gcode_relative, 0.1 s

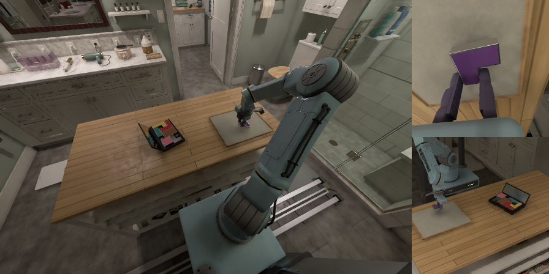R 462 -261 64, 0 0 -100, -100 0 0, 25. Camera 11 155 633, 60 -24 -77, -38 -93 0

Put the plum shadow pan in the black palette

G91 G1 X3.0 Y12.8 Z1.0 A0.0 B0.0 C-2.0 S0.4
